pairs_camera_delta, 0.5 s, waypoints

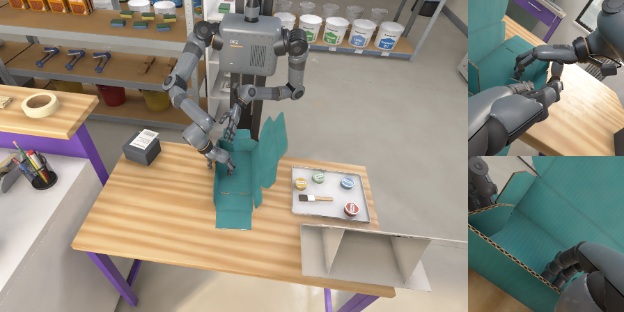R -62 50 1222, -7 68 73, 100 9 0, 66, tips 17 6 123, 27 87 125, 6 89 124, -16 88 121. L -82 -150 1318, -91 40 13, -30 -83 47, 46, tips 71 -88 86, 33 -144 95, 6 -157 96, -22 -147 93. Base. Camera 1752, 3 -68 -73

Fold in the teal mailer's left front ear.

R: position x=+0 y=+3 z=+4 rotation rx=+0.2 ry=-0.5 rz=+0.4 grip=+2 thumb thumb_x=+0 thumb_y=+0 thumb_z=+0 index index_x=+0 index_y=+2 index_z=+0 middle middle_x=+0 middle_y=+2 middle_z=+0 ring ring_x=+0 ring_y=-1 ring_z=+0 | L: position x=-14 y=+31 z=-21 rotation rx=-0.1 ry=+0.0 rz=-0.1 grip=+1 index index_x=+0 index_y=-1 index_z=-2 middle middle_x=+0 middle_y=-2 middle_z=-1 ring ring_x=+0 ring_y=+0 ring_z=+0 | base forward=+0 left=+0 turn_left=+0.0
